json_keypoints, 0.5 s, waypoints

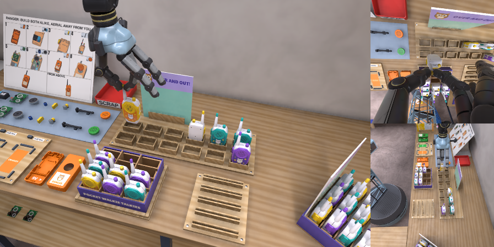R 695 371 233, 5 -9 -99, 46 -88 10, 1, tips 0 -14 174, 30 107 170, 0 10 177, -30 107 170. Camera 341 -167 650, 57 48 -67, 66 -75 3
{"arm": {"points": [688.3, 381.5, 352.6, 689.9, 380.3, 232.2, 699.7, 361.6, 234.4], "thumb": [0.0, -14.1, 174.4], "index": [30.3, 107.1, 170.2], "middle": [0.0, 10.3, 176.9], "ring": [-30.3, 107.1, 169.8]}}

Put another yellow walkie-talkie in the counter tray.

{"arm": {"points": [627.2, 275.4, 354.0, 628.3, 273.0, 233.6, 637.5, 255.4, 235.7], "thumb": [0.0, 11.6, 160.6], "index": [30.3, 94.5, 176.6], "middle": [0.0, -28.8, 152.9], "ring": [-30.3, 97.1, 175.2]}}
